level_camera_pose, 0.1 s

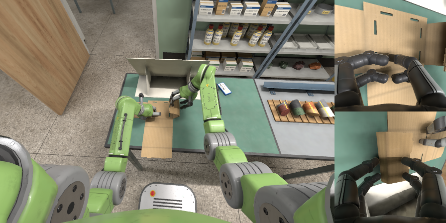R 59 674 473, -44 90 1, -90 -44 2, 41, tips 18 -28 146, 18 29 146, -18 34 148, -18 -28 146. L -80 721 435, 37 85 36, 92 -38 -6, 0, tips 0 0 146, 18 -11 108, -18 -11 108, -18 11 108. Base. Head 4 58. Camera 1597, 0 85 53, 100 0 0
R515669368456590501410456502041t500500500i500500500m500500500r500500500 L480680359537585536592462494000t500500500i500500500m500500500r500500500 B500500500 E500500

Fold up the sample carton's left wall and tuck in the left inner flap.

R515669369456590501410456503042i500501500m500502500r500499500 L480683358537586535593463495000t501499500
